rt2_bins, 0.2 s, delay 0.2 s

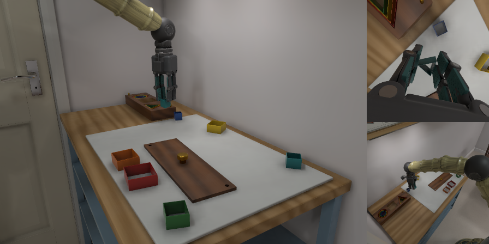R 804 -445 118, -1 -1 -100, 1 -100 1, 32. Base. Camera -43 -1012 358, 82 48 -32, 50 -87 -2

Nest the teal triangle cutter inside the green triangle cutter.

0 150 159 127 129 129 127 193 128 128 128
